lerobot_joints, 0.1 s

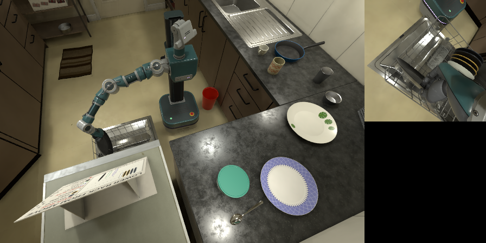R joints 61 81 -95 39 118 -71 -149, 298 -745 487, 10 -51 -85, -15 84 -52, 0, tips 15 34 124, 21 48 124, 4 47 123, -12 46 120, -27 49 109. Torso joints 369. Base. Camera 976 -217 1729, -47 12 -88, 24 97 1
{"j1.pos": 61.0, "j2.pos": 81.3, "j3.pos": -94.7, "j4.pos": 39.2, "j5.pos": 117.7, "j6.pos": -70.8, "j7.pos": -148.7, "grip.pos": 0, "thumb_x.pos": 15.1, "thumb_y.pos": 33.9, "thumb_z.pos": 123.9, "index_x.pos": 20.6, "index_y.pos": 47.7, "index_z.pos": 124.3, "middle_x.pos": 4.5, "middle_y.pos": 47.3, "middle_z.pos": 122.5, "ring_x.pos": -12.2, "ring_y.pos": 46.3, "ring_z.pos": 119.6, "little_x.pos": -26.6, "little_y.pos": 49.5, "little_z.pos": 108.6, "t1.pos": 368.7, "forward.pos": 0.0, "left.pos": 0.0, "turn_left.pos": 0.0}

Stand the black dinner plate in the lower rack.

{"j1.pos": 61.0, "j2.pos": 81.1, "j3.pos": -94.8, "j4.pos": 39.4, "j5.pos": 117.3, "j6.pos": -70.4, "j7.pos": -148.5, "grip.pos": 0, "thumb_x.pos": 14.6, "thumb_y.pos": 33.9, "thumb_z.pos": 123.4, "index_x.pos": 20.7, "index_y.pos": 48.8, "index_z.pos": 124.3, "middle_x.pos": 4.4, "middle_y.pos": 48.8, "middle_z.pos": 122.6, "ring_x.pos": -12.1, "ring_y.pos": 47.8, "ring_z.pos": 119.6, "little_x.pos": -26.6, "little_y.pos": 50.5, "little_z.pos": 108.7, "t1.pos": 368.4, "forward.pos": 0.1, "left.pos": 0.0, "turn_left.pos": 0.0}
